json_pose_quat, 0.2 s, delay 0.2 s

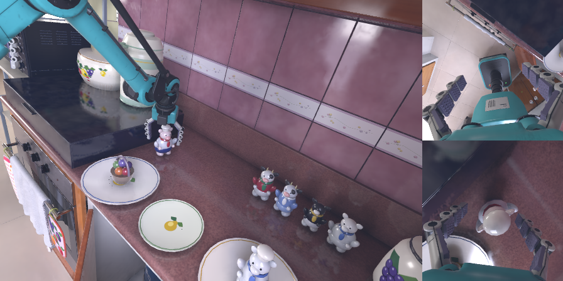R 591 -555 68, 27 -5 -96, -17 -99 0, 103. L 503 -56 291, 0 0 -100, 0 -100 0, 116. Camera -249 -570 560, 86 -17 -48, -9 -98 20
{"right": {"position": [0.591, -0.555, 0.068], "rotation": [0.012, 0.987, -0.084, 0.138], "gripper": 0.103}, "left": {"position": [0.503, -0.056, 0.291], "rotation": [0.001, -1.000, 0.000, 0.001], "gripper": 0.116}}

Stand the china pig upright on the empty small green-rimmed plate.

{"right": {"position": [0.598, -0.556, 0.043], "rotation": [0.012, 0.987, -0.089, 0.137]}, "left": {"rotation": [0.000, -1.000, 0.000, 0.000]}}
